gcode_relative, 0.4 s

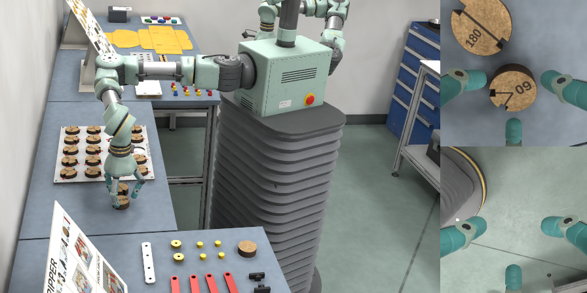R 432 -236 179, 0 0 -100, 27 -96 0, 59, tips 0 -38 147, 33 19 147, -33 19 146. L -58 624 34, 0 -1 -100, -22 -98 0, 59, tips 0 37 146, 33 -19 146, -33 -19 146. Base. Camera -1297 1137 932, 73 -50 -47, -53 -84 8

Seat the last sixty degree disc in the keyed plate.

T1 G91 G1 X0.0 Y0.0 Z0.0 A0.0 B0.0 C0.0 S59.3
T2 G91 G1 X0.1 Y0.6 Z-7.6 A0.0 B0.0 C0.0 S59.4
